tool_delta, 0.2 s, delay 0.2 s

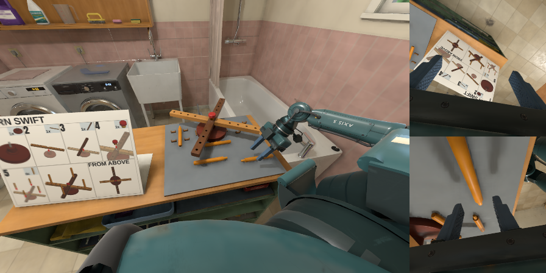R 214 434 364, -50 86 -9, 19 0 -98, 48. L -351 4 93, 0 100 0, -87 0 -49, 110. Base. Head -29 43. Camera 495, 0 69 73, 100 0 0

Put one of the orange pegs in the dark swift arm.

R500499500500500500487 L500500500 B500500500
